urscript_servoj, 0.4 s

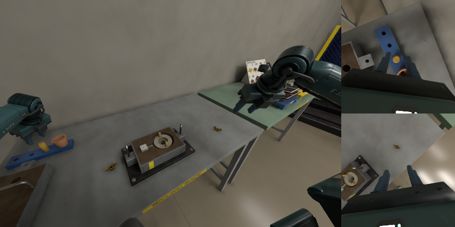R joints 86 87 -60 122 -97 95 49, 403 -413 242, 42 -12 -90, -29 -96 -1, 48. L joints 75 34 -57 47 -142 91 72, 645 456 100, 18 42 -89, 92 -39 0, 41. Torso joints 380. Base. Camera 115 -25 478, 80 -24 -55, -28 -96 0
servoj([1.4954, 1.5267, -1.0458, 2.1207, -1.6852, 1.6590, 0.8490]) # right
rq_move(144) # right
servoj([1.3117, 0.5930, -0.9894, 0.8195, -2.4833, 1.5887, 1.2569]) # left
rq_move(161) # left
set_torso([0.380])
set_base([0.000, 0.000, 0.0000])

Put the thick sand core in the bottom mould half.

servoj([1.4956, 1.5257, -1.0457, 2.1202, -1.6854, 1.6596, 0.8492]) # right
servoj([1.2976, 0.5929, -0.9912, 0.8240, -2.4849, 1.5749, 1.2635]) # left
set_base([0.000, 0.000, 0.0001])
